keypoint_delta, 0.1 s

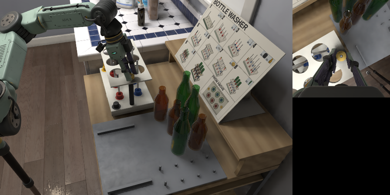R -61 579 718, 29 95 -7, -23 0 -97, 27. Base. Camera 1582, 0 70 71, 100 -1 0

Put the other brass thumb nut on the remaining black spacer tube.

R499504501499500496501500505 B500500500
